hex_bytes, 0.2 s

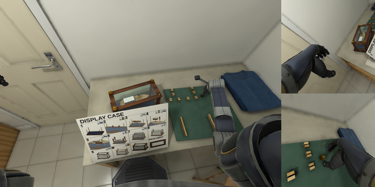R 450 716 485, 0 100 0, 63 -1 77, 40, tips 15 19 124, 23 74 126, 6 74 125, -10 40 66, -21 39 60. L -458 318 209, 8 98 19, -36 21 -91, 66, tips 15 -6 125, 21 -87 125, 4 -87 125, -12 -88 122, -27 -89 109. Base. Head -9 56. Camera 1577, 0 83 55, 100 0 0

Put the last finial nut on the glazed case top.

7F27FA838800800800954800800800800800800800800800800800800800800800800800800800800800505800800800800800800800800800800800800800800800800800800800800
